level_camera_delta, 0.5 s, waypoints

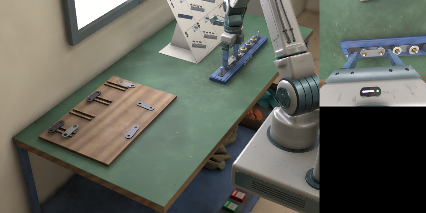R 262 1000 1738, -1 100 0, 52 1 85, 86. Base. Camera 1058, -1 58 82, 100 2 0

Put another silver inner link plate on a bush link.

R453466468500499499505 B500500500
